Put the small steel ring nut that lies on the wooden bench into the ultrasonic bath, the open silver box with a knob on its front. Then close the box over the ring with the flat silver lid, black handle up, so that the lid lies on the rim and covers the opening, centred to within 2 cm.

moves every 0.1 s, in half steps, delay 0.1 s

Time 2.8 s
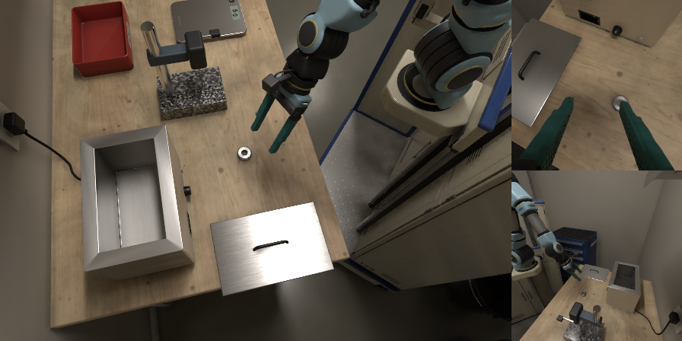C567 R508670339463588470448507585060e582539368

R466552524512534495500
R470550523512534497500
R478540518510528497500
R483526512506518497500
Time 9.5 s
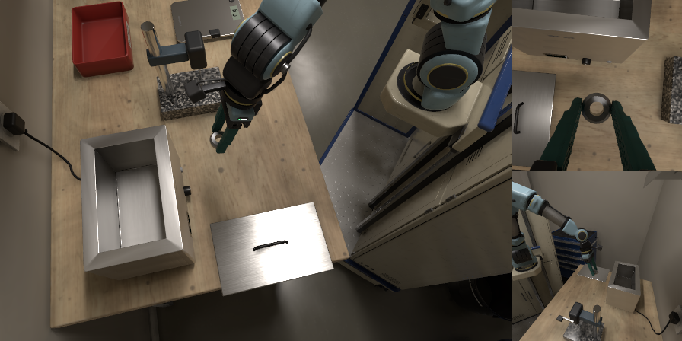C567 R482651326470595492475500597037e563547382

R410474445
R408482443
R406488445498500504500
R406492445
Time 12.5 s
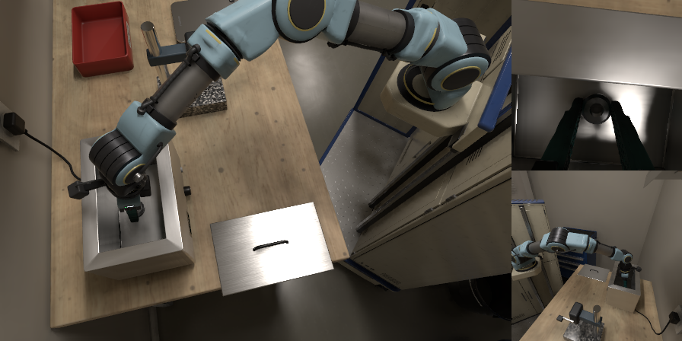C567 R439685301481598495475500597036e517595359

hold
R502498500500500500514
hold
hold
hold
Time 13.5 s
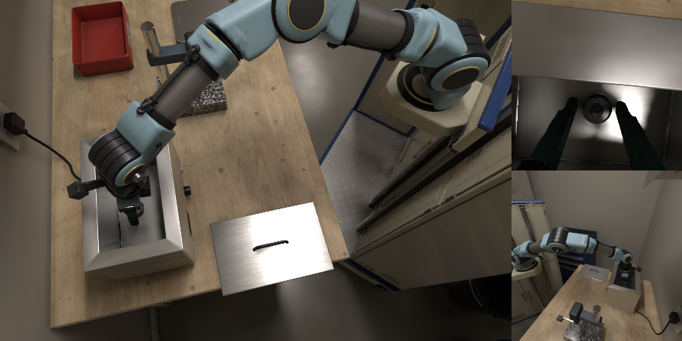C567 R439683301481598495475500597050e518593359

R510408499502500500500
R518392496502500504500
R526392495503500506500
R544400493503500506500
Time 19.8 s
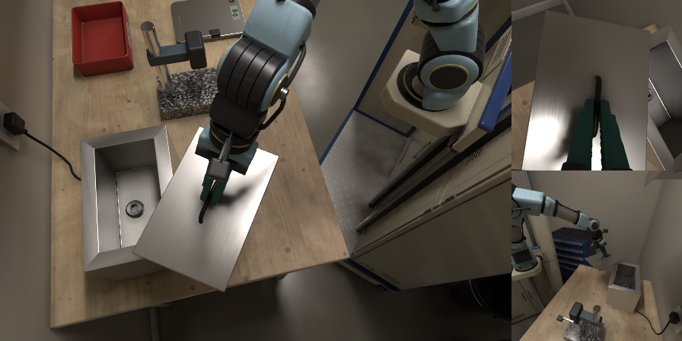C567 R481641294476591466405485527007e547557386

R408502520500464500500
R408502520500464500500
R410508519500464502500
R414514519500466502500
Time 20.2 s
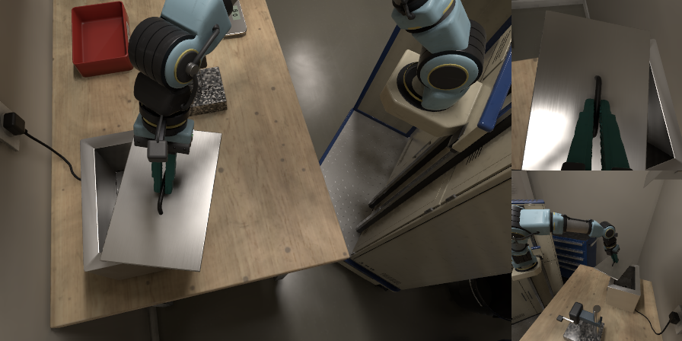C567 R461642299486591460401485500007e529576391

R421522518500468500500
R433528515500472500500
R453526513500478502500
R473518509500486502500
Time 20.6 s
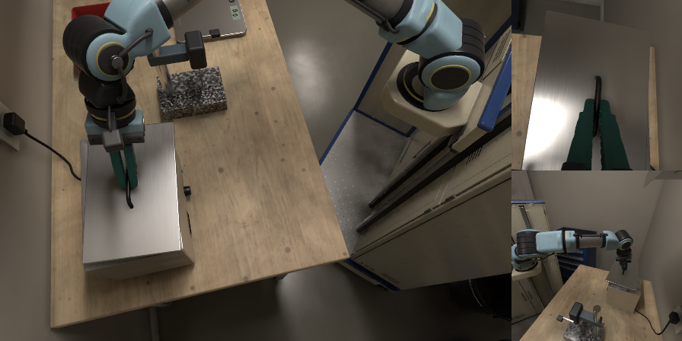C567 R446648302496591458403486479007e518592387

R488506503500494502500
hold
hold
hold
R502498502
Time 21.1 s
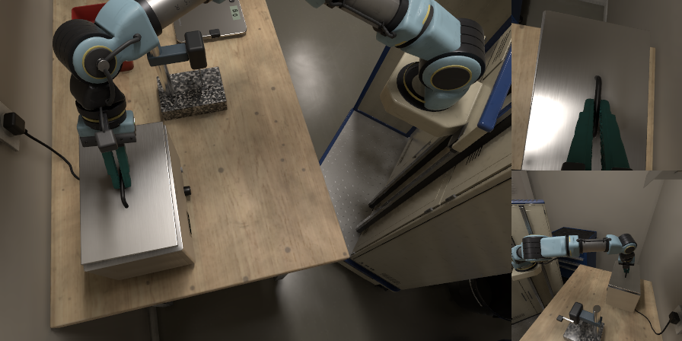C567 R444649303496591458404485476007e517593386

hold
R502502500
R502504500
R502508500
R500508502
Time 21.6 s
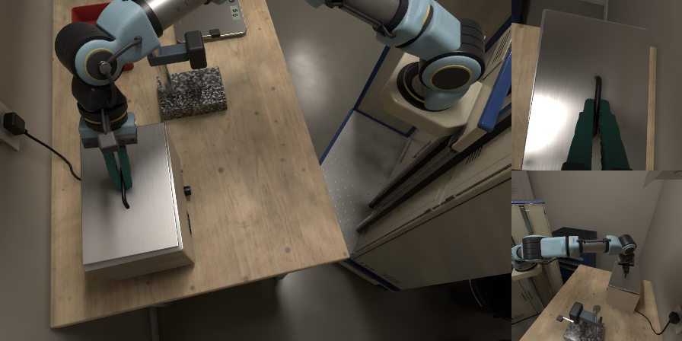C567 R445651302496591458404485476007e517594386

R500508502
R502506502
R502508502
R502498500
hold
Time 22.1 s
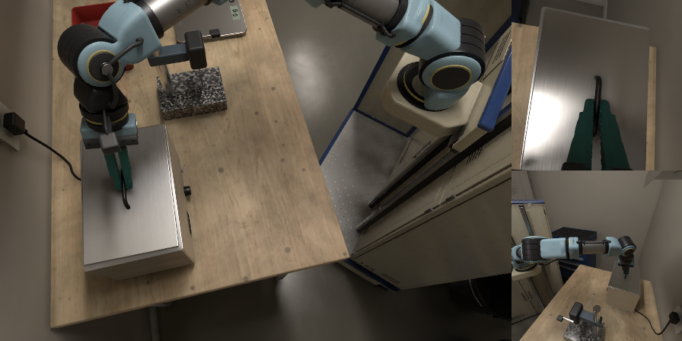C567 R444651302496590458404485476007e517594387

hold
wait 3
R502498502502500500516
hold
hold
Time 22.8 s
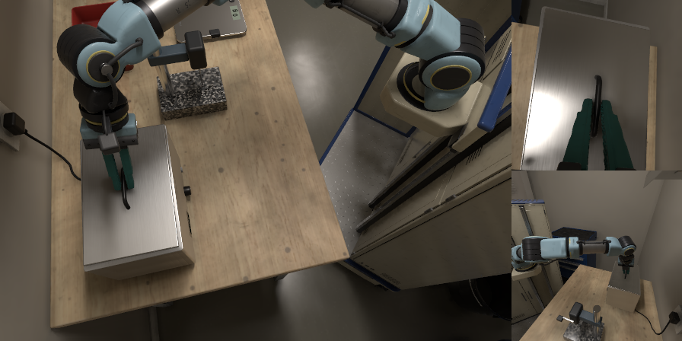C567 R445652303496591458404485476020e517594386

hold
hold
hold
R503484506500500500540
R503466514500500500540
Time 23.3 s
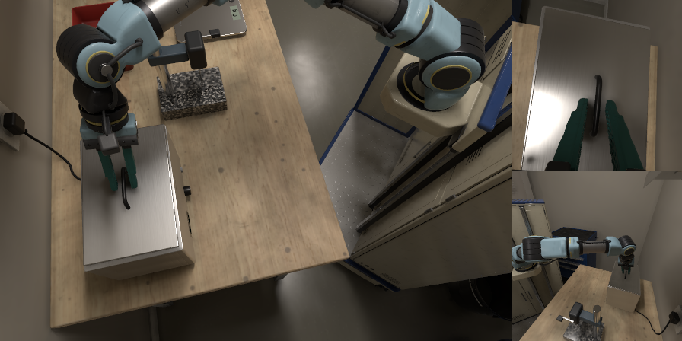C567 R445651303496591458404485476028e517594386

R506446523500500500540
R513434531500500500540
R526424534498500500534
R536424532
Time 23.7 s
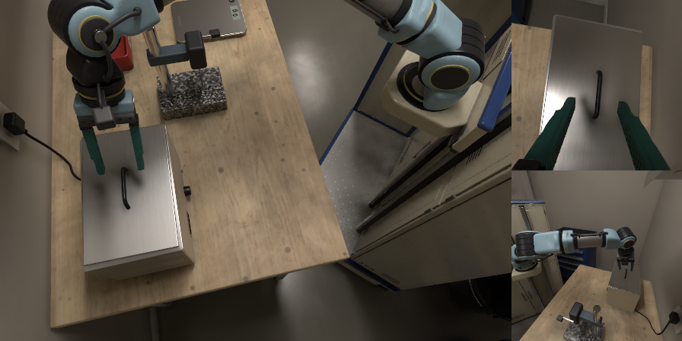C567 R447637309496591458404485477064e521587391

R543430528
R544442522
R534456517
R523470512
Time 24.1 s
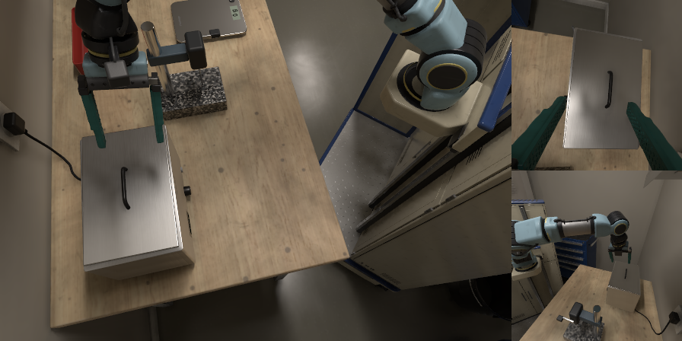C567 R455625314495591458404484477080e528579397

R513486507
hold
hold
hold
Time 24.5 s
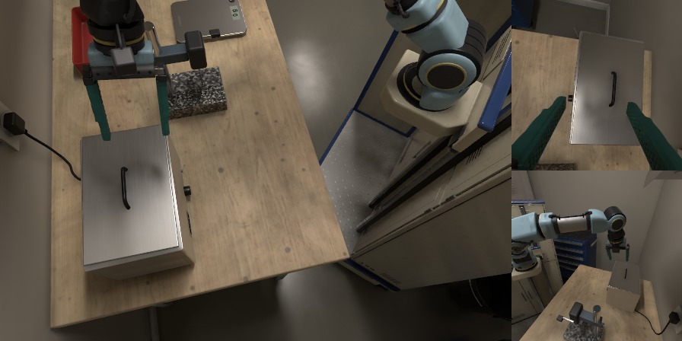C567 R457623315496591458404485476080e529578398

hold
hold
hold
hold
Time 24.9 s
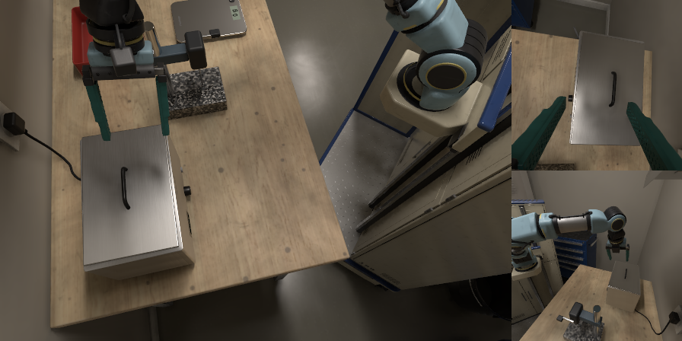C567 R457623315496591458404485476080e529578398

hold
hold
hold
hold
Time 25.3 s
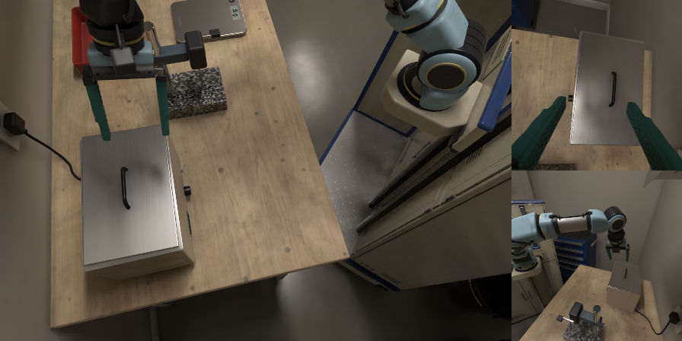C567 R457623315496591458404485476080e529578398

done
